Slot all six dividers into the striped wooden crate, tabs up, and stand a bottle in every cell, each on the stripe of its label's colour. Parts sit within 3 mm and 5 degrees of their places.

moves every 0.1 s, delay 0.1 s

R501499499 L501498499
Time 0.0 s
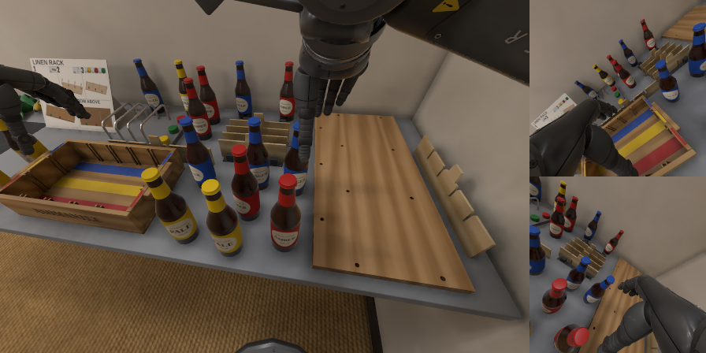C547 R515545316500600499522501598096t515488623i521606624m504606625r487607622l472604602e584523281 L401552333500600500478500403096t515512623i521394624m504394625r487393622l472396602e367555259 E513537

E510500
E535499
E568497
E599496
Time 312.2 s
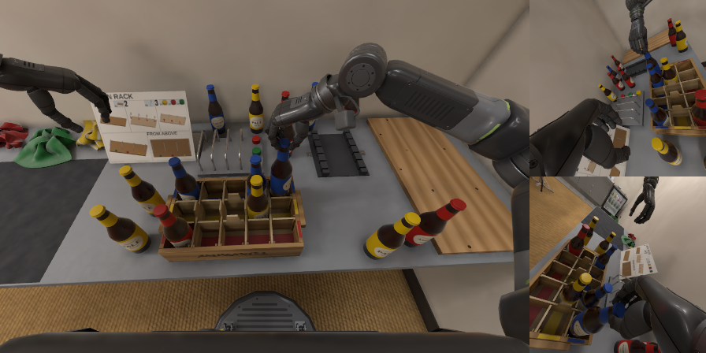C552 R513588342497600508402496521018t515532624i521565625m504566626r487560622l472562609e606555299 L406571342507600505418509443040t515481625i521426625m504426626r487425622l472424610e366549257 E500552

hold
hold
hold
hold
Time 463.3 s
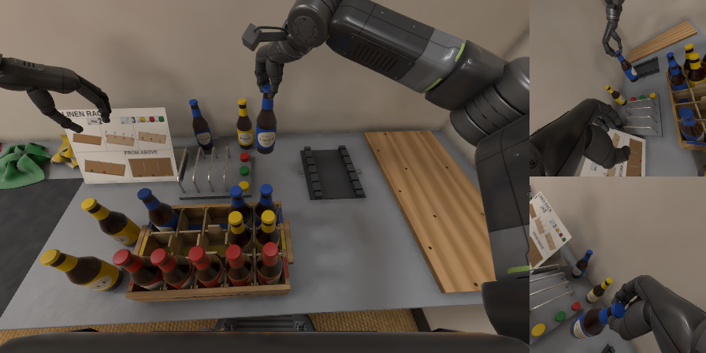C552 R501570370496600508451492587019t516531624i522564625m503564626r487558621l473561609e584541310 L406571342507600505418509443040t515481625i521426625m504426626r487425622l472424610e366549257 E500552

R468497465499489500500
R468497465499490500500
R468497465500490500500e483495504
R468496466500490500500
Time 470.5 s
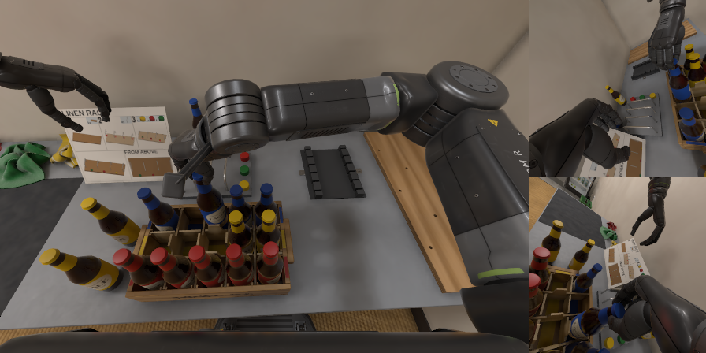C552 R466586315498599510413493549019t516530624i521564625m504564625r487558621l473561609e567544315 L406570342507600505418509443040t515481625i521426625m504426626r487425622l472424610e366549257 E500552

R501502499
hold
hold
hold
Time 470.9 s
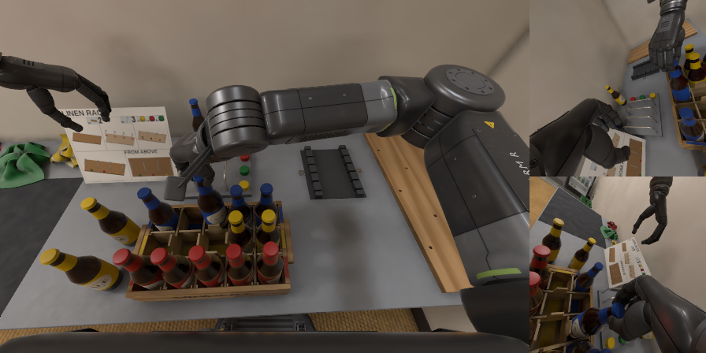C552 R466587315498599510413493549019t516530624i520564625m504564625r487558621l473561609e567545315 L406570342507600505418509443040t515481625i521426625m504426626r487425622l472424610e366549257 E500552

Rt500514496
hold
hold
hold
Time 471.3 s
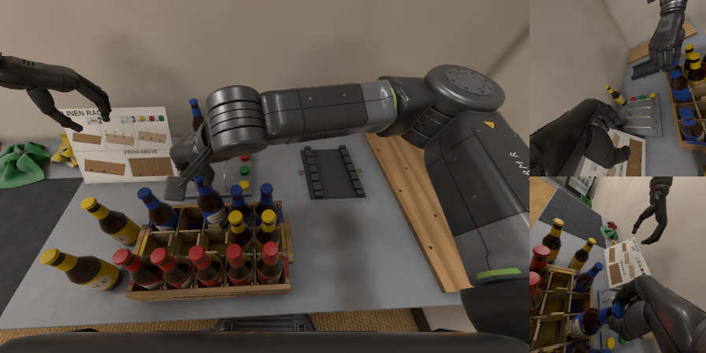C552 R466587315498599510413493549019t515530624i520564625m504564625r487558621l473561609e567545315 L406570342507600505418509443040t515481625i521426625m504426626r487425622l472424610e366549257 E500552

hold
R501501498
R501505498
R501510498
R501512498
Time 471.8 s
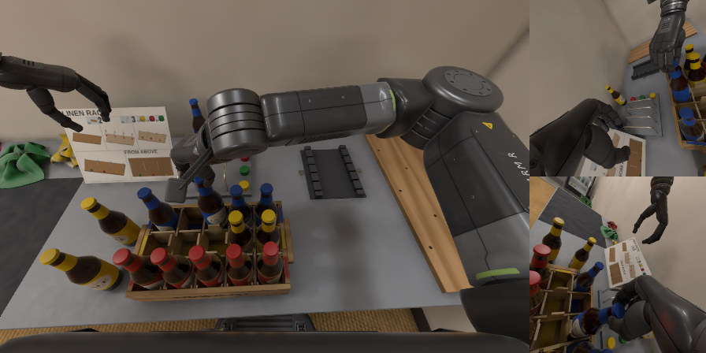C552 R466589315498599510413493549019t515530624i520564625m504564625r487558621l473561609e567546315 L406570342507600505418509443040t515481625i521426625m504426626r487425622l472424610e366549257 E500552

R501513498500500500500
R501513498e498506500
R501514498
R502513499
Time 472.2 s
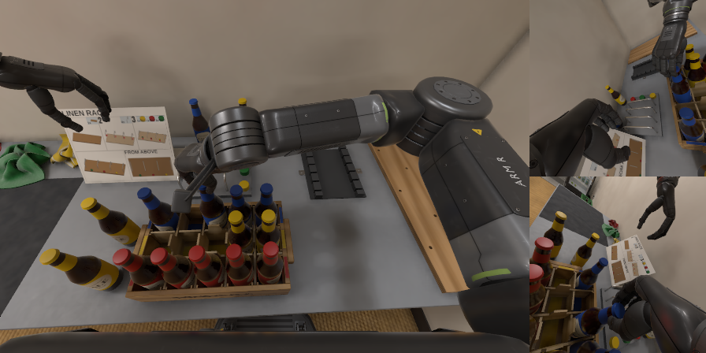C552 R466595315498600510413494549019t515530624i520564625m504564625r487558621l473561609e567550316 L406570342507600505418509443040t515481625i521426625m504426626r487425622l472424610e366549257 E500552

R502511499
R502506499
R501502499
hold
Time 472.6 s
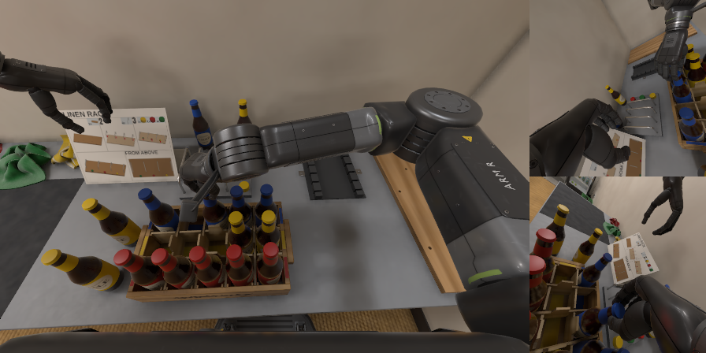C552 R466601315498600510413494549019t515530624i520564625m504564625r487558621l473561609e567553316 L406571342507600505418509443040t515481625i521426625m504426626r487425622l472424610e366549257 E500552

hold
hold
hold
hold
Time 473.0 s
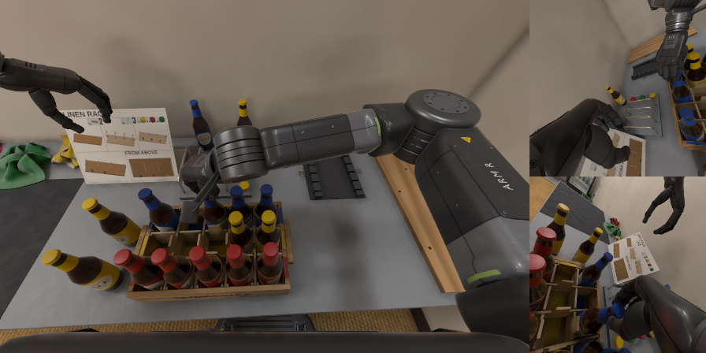C552 R466601315498600510413494549019t515530624i520564625m504564625r487558621l473561609e567554316 L406571342507600505418509443040t515481625i521426625m504426626r487425622l472424610e366549257 E500552

hold
hold
hold
hold
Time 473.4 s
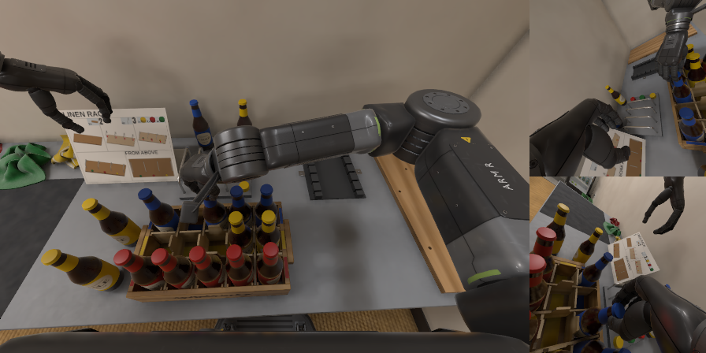C552 R466601315498600510413494549019t515530624i520564625m504564625r487558621l473561609e567554316 L406571342507600505418509443040t515481625i521426625m504426626r487425622l472424610e366549257 E500552

R502497499
R502498499
R502499499
R501501499
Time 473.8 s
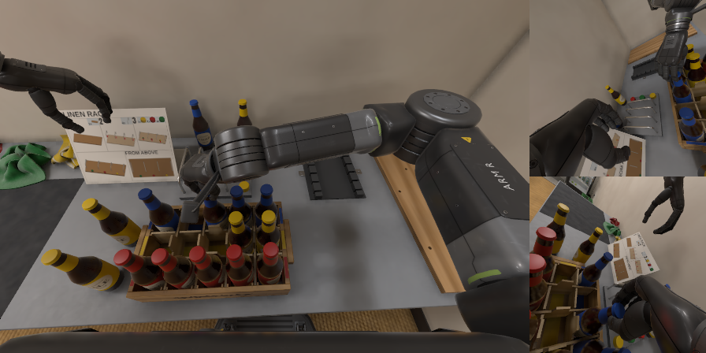C552 R467601315498600510413494549019t515530624i520564625m504564625r487558621l473561609e567554316 L406571342507600505418509443040t515481625i521426625m504426626r487425622l472424610e366549257 E500552

R501502499
R501501499
R501500499
hold
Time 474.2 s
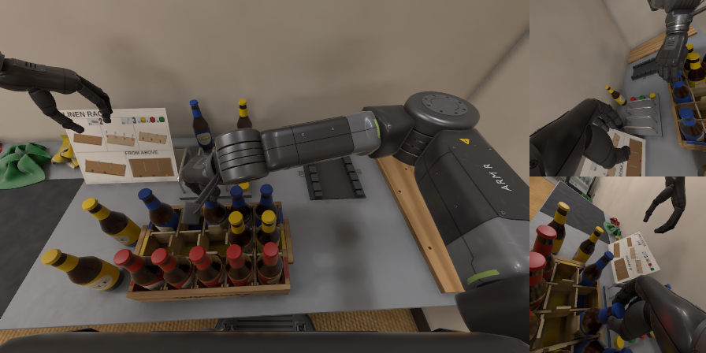C552 R466602315498600510413493549019t515530624i520564625m504564625r487558621l473561609e567555316 L406571342507600505418509443040t515481625i521426625m504426626r487425622l472424610e366549257 E500552

R501500499
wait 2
R501501499t500507498i500496499m500497499
Rt500499500i500500501m500499500
Ri500501500m500501500r500501500l500501500
Rt500498500i500502500m500502500r500502500l500502500
Rt500498500i500502499m500503500r500503500l500503500
Rt500497500i500503500m500503500r500504500l500504500
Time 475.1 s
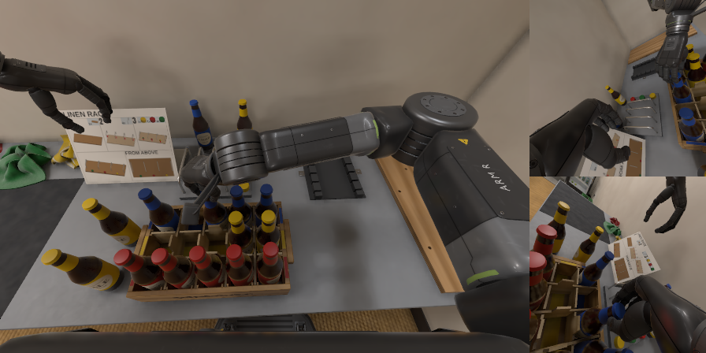C552 R466603315498599510413494549022t515528624i521565626m504566625r487559621l473562609e567555316 L406571342507600505418509443040t515481625i521426625m504426626r487425622l472424610e366549257 E500552

Rt500492500i500508500m500508500r500509500l500511501
Rt500492500r500509500l500512500
Ri500506500r500510500l500510500
Rr500508500
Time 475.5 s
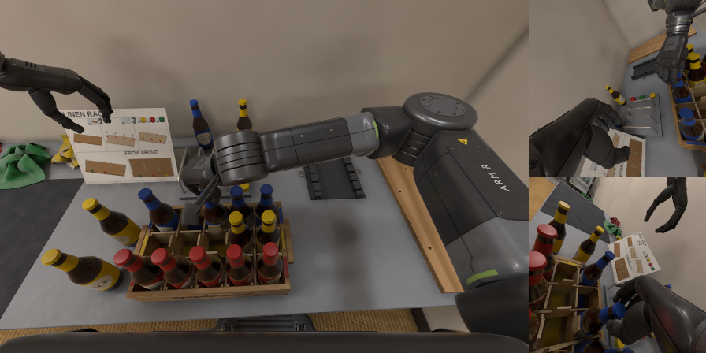C552 R466603315498600510413494549033t515523624i521571625m504571625r487566621l473570610e567555316 L406571342507600505418509443040t515481625i521426625m504426626r487425622l472424610e366549257 E500552

R501499499
hold
hold
hold
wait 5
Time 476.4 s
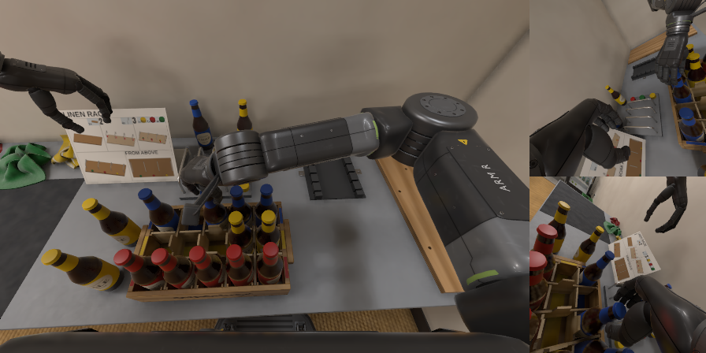C552 R466603315498600510413494549041t515519624i521575625m504574625r487575621l473577609e567555316 L406571342507600505418509443040t515481625i521426625m504426626r487425622l472424610e366549257 E500552

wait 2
R501494499
R501488499
R501481499
R501478499
R502476499e499482500
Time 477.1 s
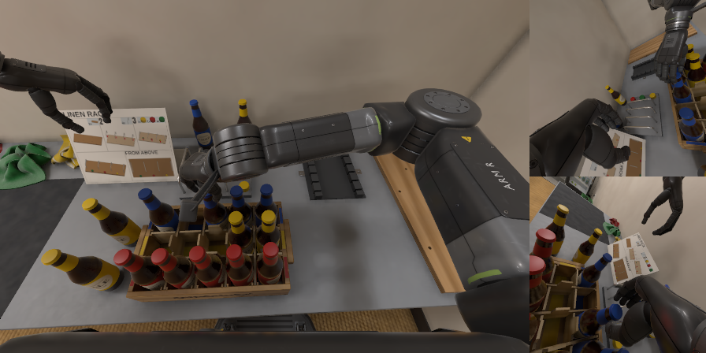C552 R466599315498599510413493549041t515519624i521575625m504574625r487575621l473577609e567553316 L406571342507600505418509443040t515481625i521426625m504426626r487425622l472424610e366549257 E500552

R504476499
R508476499
R513478499500501500500m500501500l500501500
R528481501499503500500
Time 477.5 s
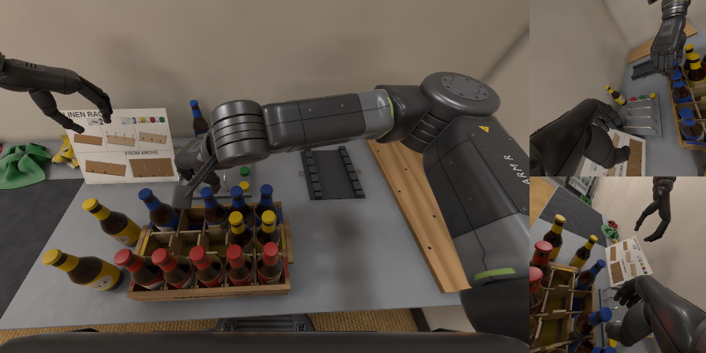C552 R467591315498600510413494549041t515519624i521575625m504574625r487575621l473577609e568547316 L406571342507600505418509443040t515481625i521426625m504426626r487425622l472424610e366549257 E500552

R542486502498504500500
R552491502498505500500
R554494501499505500500t500499501e550497483
R553496500499505500500
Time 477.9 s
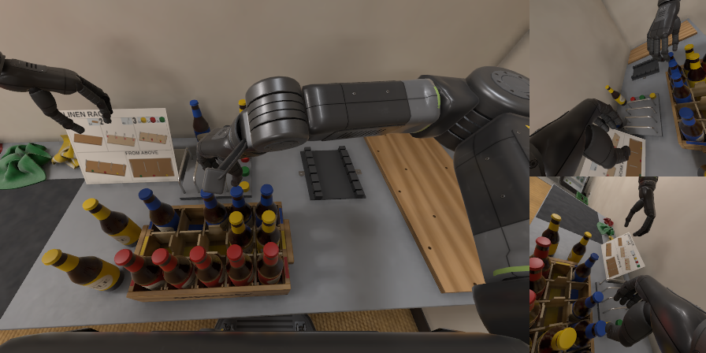C552 R481585316498600508416494554041t515519624i521575625m504575625r487575621l473578609e582545312 L406571342507600505418509443040t515481625i521426625m504426626r487425622l472424610e366549257 E500552

R552496500498505500500
R552497500498505500500
R552496501498505500500i500501500r500501500l500501500
R552497501498505500500
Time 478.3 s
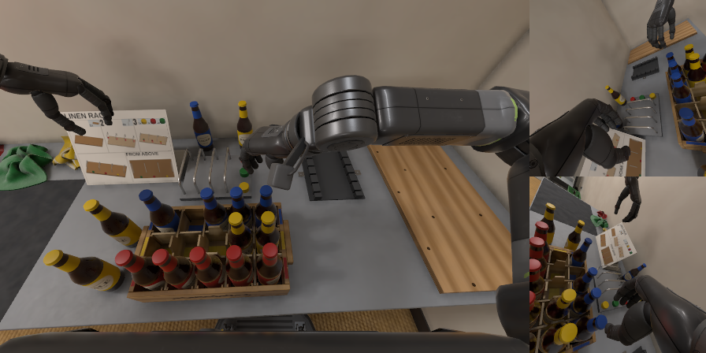C552 R502584317498600507420495560042t515518625i521575625m504575625r487575621l473578609e602546303 L406572342507600505418509443040t515481625i521426625m504426626r487425622l472424610e366549257 E500552

R553497501498505500500
R553497501499505500500
R553497501499505500500m500501500
R552497501498505500500
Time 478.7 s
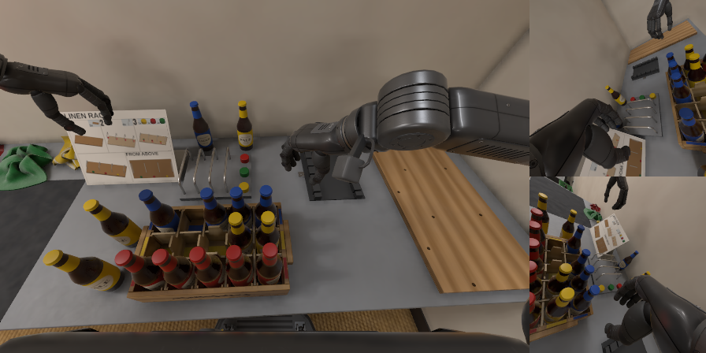C552 R520584317498600505424496564043t515518625i521576625m504575625r487576621l473579609e619548287 L406572342507600505418509443040t515481625i521426625m504426626r487425622l472424610e366549257 E500552

R551497501498505500500
R541497501499504500500
R530498501499503500500
R516499501
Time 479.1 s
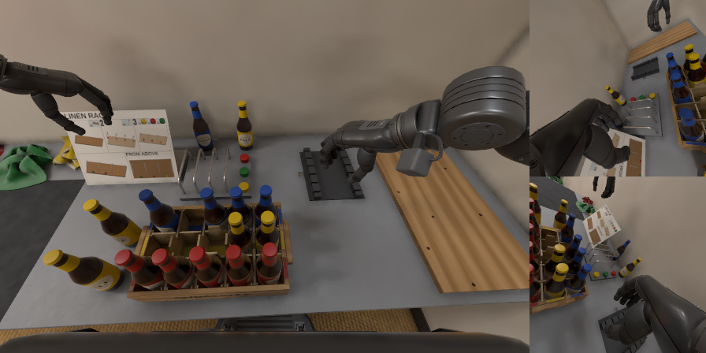C552 R541583318498600503429496570043t515518625i521576625m503576625r487576621l473579609e631549269 L406572342507600505418509443040t515481625i521426625m504426626r487425622l472424610e365549257 E500552

hold
hold
hold
hold
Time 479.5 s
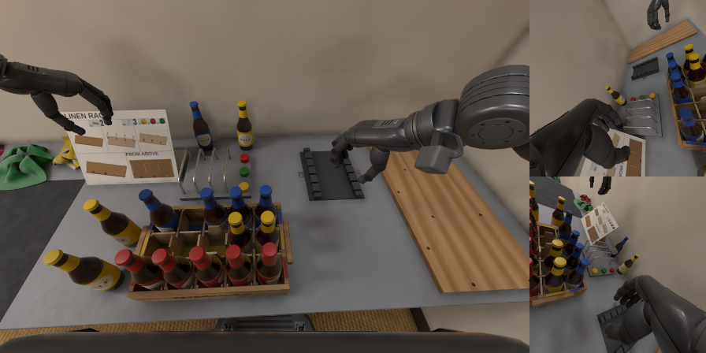C552 R545582318498600502429497571043t515518625i521576625m503576625r487576621l473579609e632549265 L406572342507600505418509443040t515481625i521426625m504426626r487425622l472424610e366549257 E500552

hold
hold
R501500500
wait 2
L499504490500499501500m500499500r500499500l500499500
L496509479499498501500t500501500i500499500
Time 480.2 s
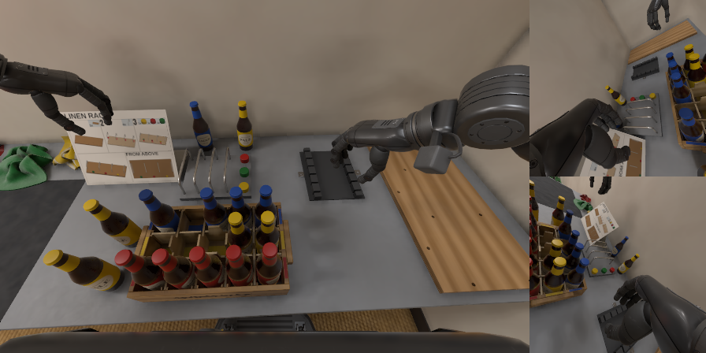C552 R545583318498600502429497571043t515518625i521576625m503576625r487576621l473579609e632549265 L406572342507600505418509443040t515481625i521426625m504426626r487425622l472424610e366549257 E500552

L493515466498496502500
R500499499 L492518458498496502500m500499500r500499500l500499500
L491520454498495503500t500501500
L491521454498495503500t500501500i500499500m500499500r500499500l500498500
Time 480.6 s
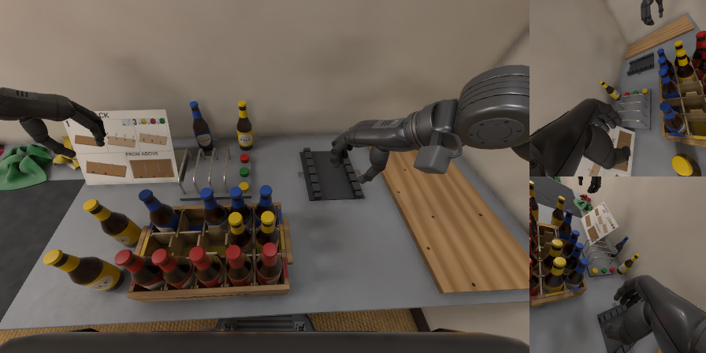C552 R545583318498600502429497571043t515518625i521576625m503576625r487576621l473579609e632549265 L403579329504600503421505439042t515481625i521425625m504425626r487424622l472423610e363550245 E500552

L492523457498495503500r500499500
L493524461498496503500
L495523472498497502500
L497522484
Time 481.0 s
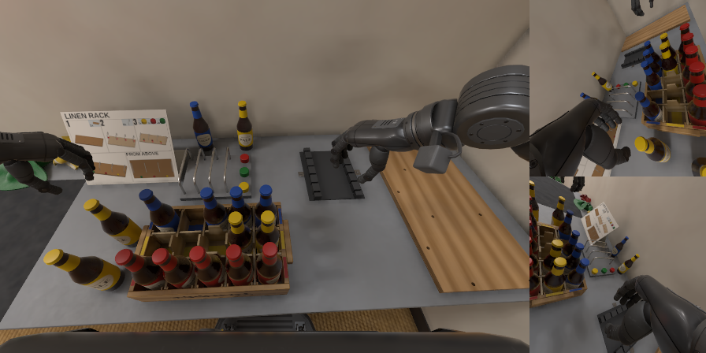C552 R545583318498600503429497571043t515518625i521576625m503576625r487576621l473579609e632549265 L400587314500600501425501434043t515482625i521424625m504424626r487423622l472421610e363548225 E500552

L499522494
L500522499e500503497
L501518501
L501512501
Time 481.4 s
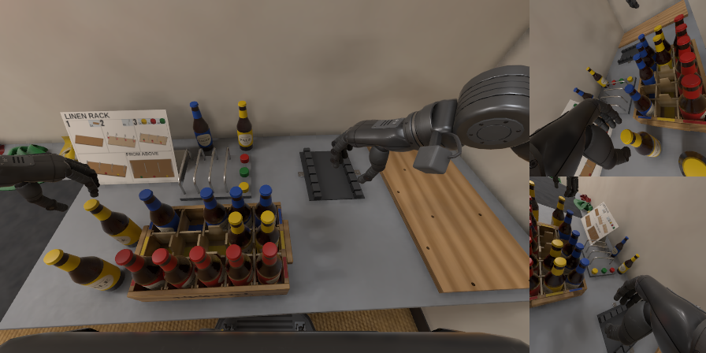C552 R545583318498600503429497571043t515518625i521576625m503576625r487576621l473579609e632550265 L399597309500600500425500433043t515482625i521424625m504424626r487423622l472421610e364548220 E500552

L501506500
hold
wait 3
L501500502
L502500503
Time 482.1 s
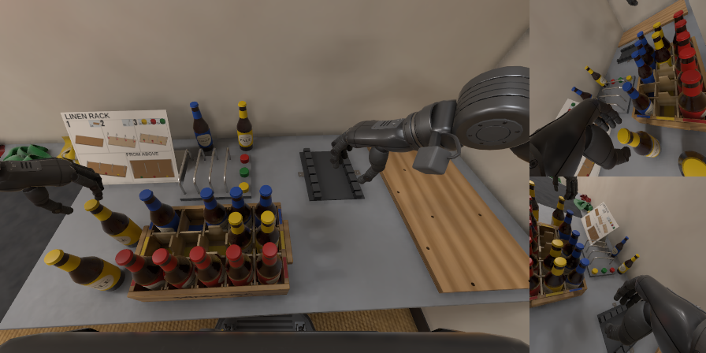C552 R545583318498600503429497571043t515518625i521576625m503576625r487576621l473579609e632549265 L399600309500600500425500433043t515482625i521424625m504424626r487423622l472421610e364548220 E500552

hold
hold
L501499501
hold
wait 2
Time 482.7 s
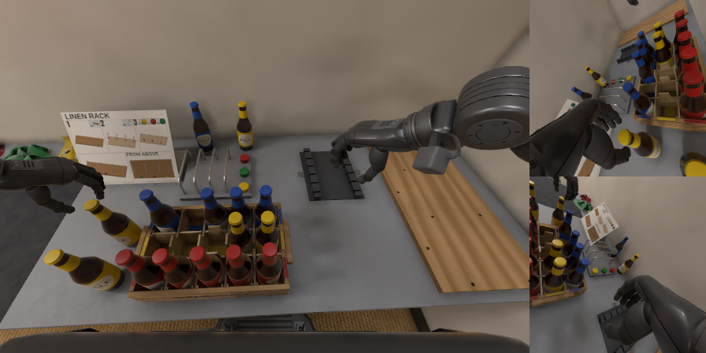C552 R545583318498600503429497571043t515518625i521576625m503576625r487576621l473579609e632549265 L399600310500600500425500433043t515482625i521424625m504424626r487423622l472421610e364548221 E500552

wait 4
L501502501
L501505501
L501509501
L500511501
L500512501
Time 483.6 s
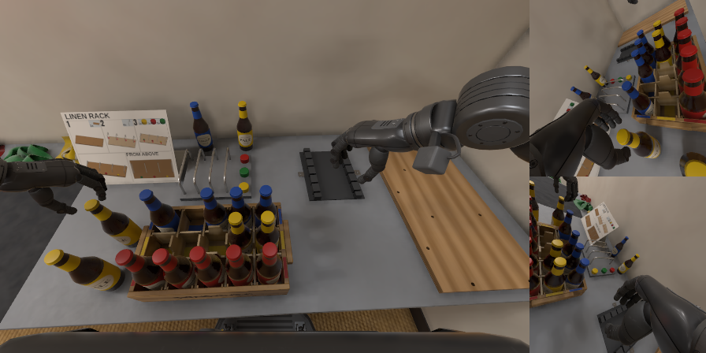C552 R545583318498600503429497571043t515518625i521576625m503576625r487576621l473579609e632549265 L399602310500600500425500434043t515482625i521424625m504424626r487423622l472421610e364548221 E500552

L501511501
L501509501
L501506501
L501503501
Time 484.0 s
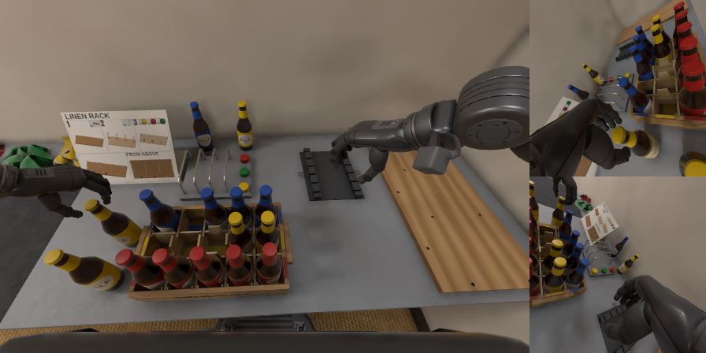C552 R545583318498600503429497571043t515518625i521576625m503576625r487576621l473579609e632549265 L399606310500600500425500434043t515482625i521424625m504424626r487423622l472421610e364548222 E500552

hold
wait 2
L501499500t500498500i500501500m500501500r500504500l500504500
Lt500493499i500503499m500502499
Lt500497500i500502500m500503500r500502500l501500500
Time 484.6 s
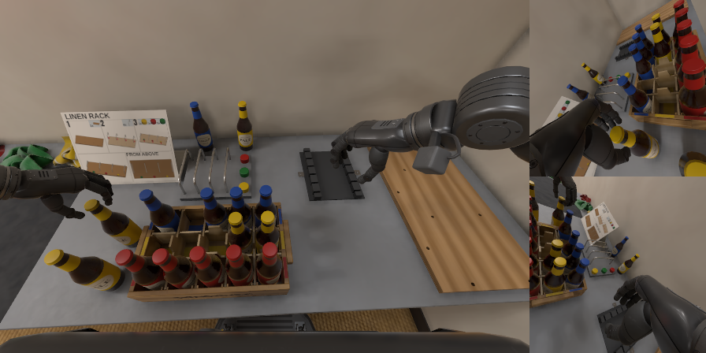C552 R545583318498600503429497571043t515518625i521576625m503576625r487576621l473579609e632549265 L399607310500600500425500434043t515482625i521424625m504424626r487424622l472422610e364548222 E500552

Lt500496500i500502500m500502500r500501500l501501500
Lt501491499i500505500m500503500
Lt500499500i500501500m500501500
Lt500495499i500503499m500503499r500506500l500507500
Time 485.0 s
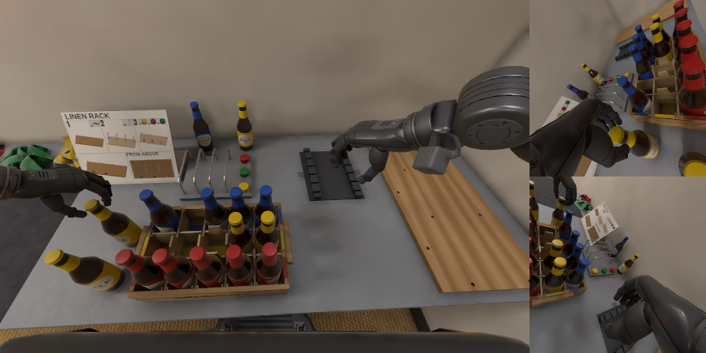C552 R545583318498600503429497571043t515518625i521576625m503576625r487576621l473579609e632549265 L399607310500600500425500433036t515477624i521426625m504427625r487427622l473424610e364548222 E500552

Lt499501500i500501500m500502500r500502500l499500500
Lt500498500i500504500m500505500r500505500l500503500
Lr500505500l500505500
Lt500498500i500504500m500505500l500504500
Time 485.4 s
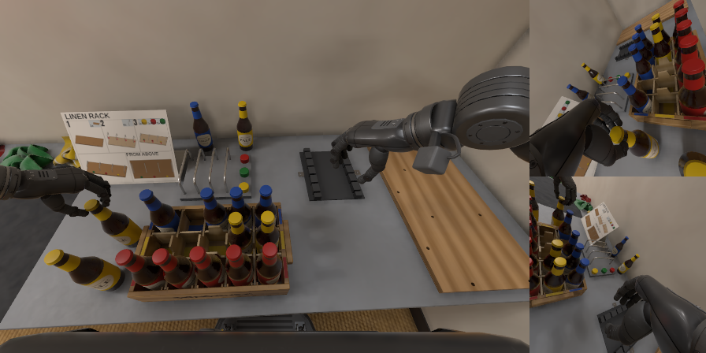C552 R545583318498600503429497571043t515518625i521576625m503576625r487576621l473579609e632549265 L399607310500600500425500433028t515473624i521430625m504430625r487430622l472427610e364548222 E500552

Lt500498500i500504500m500505500r500505500l500505500
Lt500497500i500504500m500505500r500505500l500506499
Lt500502500i500504500m500500499r500505500
Lt500497499i500501499m500501499r500502500
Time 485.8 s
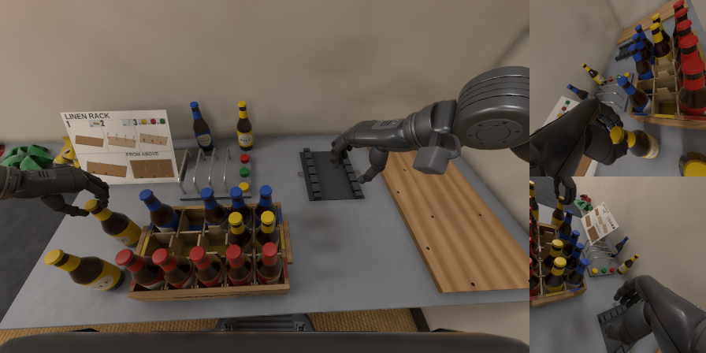C552 R545583318498600503429497571043t515518625i521576625m503576625r487576621l473579609e632549265 L399607310500600500425500433023t515472624i521434625m504435626r487436622l472433610e364548222 E500552

Lt501490498i499503499m500503499r500501500l500501500
Lt501488497i499503499
Li500504499m500504499
Li500506499m500505499r500501500l500501500
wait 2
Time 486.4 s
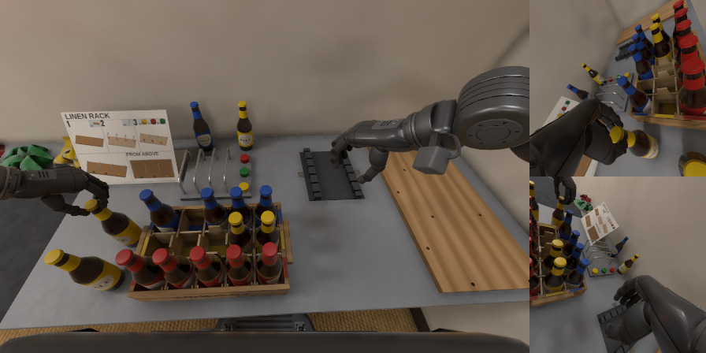C552 R545583318498600503429497571043t515518625i521576625m503576625r487576621l473579609e632549265 L399607310500600500425500434020t516470624i521435625m504435626r487440622l472438609e364548222 E500552

L501496500m501505498
L500492500
L500485500t500489497
L501477501t500487497i499506498m500506498
L501467500t500486496i499507498
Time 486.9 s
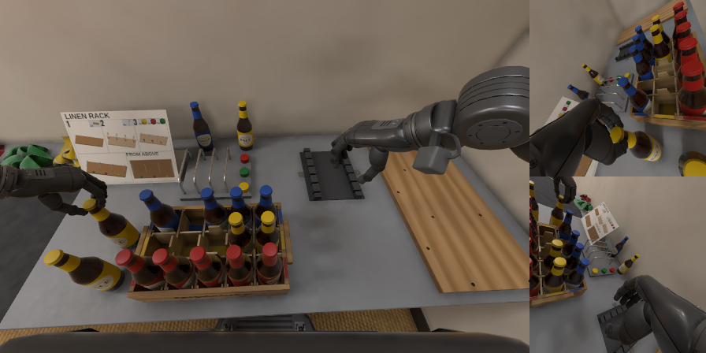C552 R545583318498600502429497571043t515518625i521576625m503576625r487576621l473579609e632549265 L399605310500600500425500434020t516470624i521436625m504435626r487441622l472438609e364548221 E500552

L501462499t500485496
L501460499
L502460499m501507497
L502460499
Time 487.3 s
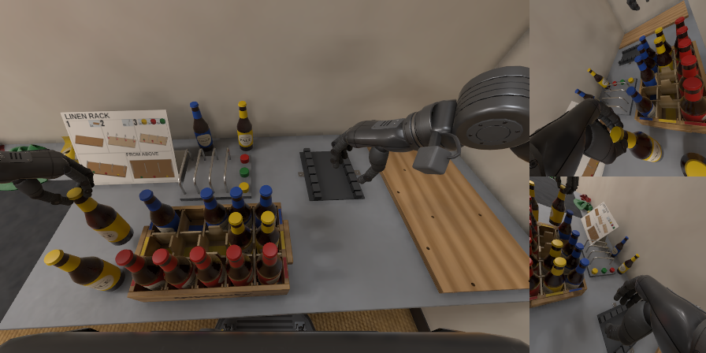C552 R545583318498600503429497571043t515518625i521576625m503576625r487576621l473579609e632549265 L399592310500600500425500433019t516469624i521436625m504435626r487441622l472438609e364548220 E500552

L501460499
L502461498
L504462497
L509467493500503500500
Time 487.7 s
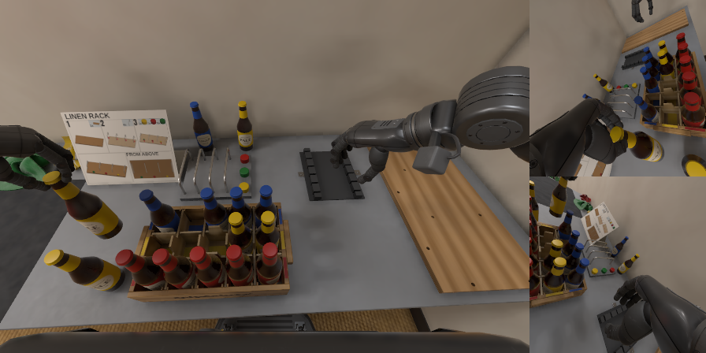C552 R545583318498600503429497571043t515518625i521576625m503576625r487576621l473579609e632549265 L399577309500600500425500433019t516469624i521436625m504435626r487441622l472438609e364548222 E500552

L514473489500506500500
L520482486500510499500e499504504
L523489484500512499500
L526494483500513499500
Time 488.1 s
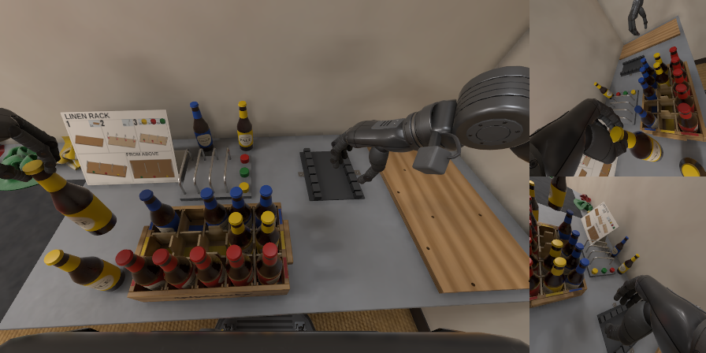C552 R545583318498600503429497571043t515518625i521576625m503576625r487576621l473579609e632549265 L404567305500600501421501439019t516469624i521436625m504435626r487441622l472438609e363548224 E500552

L528495484500513500500
L532496488500512499500
L535497493500511499500
L536498498500510499500
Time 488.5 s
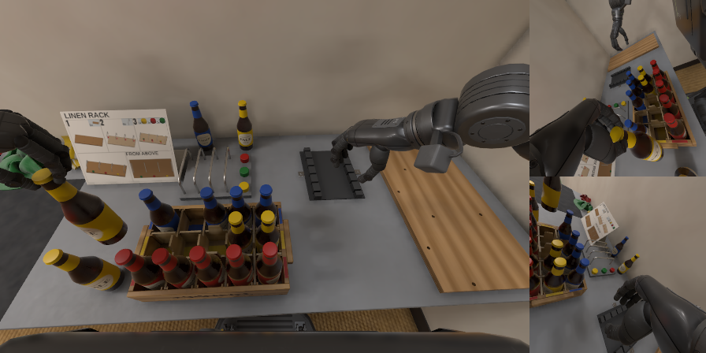C552 R545582318498600503429497571043t515518625i521576625m503576625r487576621l473579609e632549265 L413565299501600501412501452019t516469624i521436625m504435626r487441622l472438609e363548226 E500552

L537498500500509499500
L538498502500509499500
L538498502500509499500
L538498503500509500500
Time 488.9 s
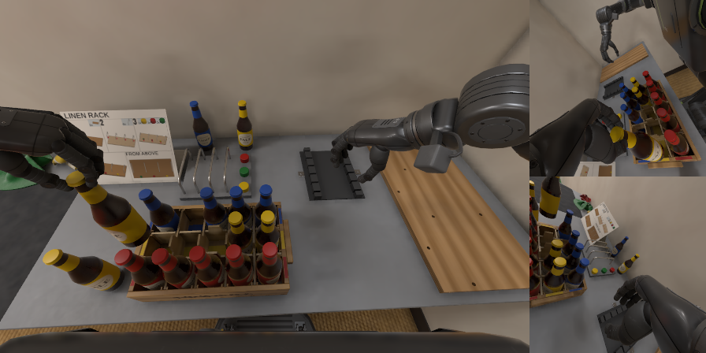C552 R545582318498600503429497571043t515518625i521576625m503576625r487576621l473579609e632549265 L429565298502600501406502466019t516469624i521436625m504435626r487441622l472438609e363548235 E500552

L537498502500509500500
L538498502500509499500t499487496i500508498m500508497e506496536
L538499501501509499500
L541499500502509499500
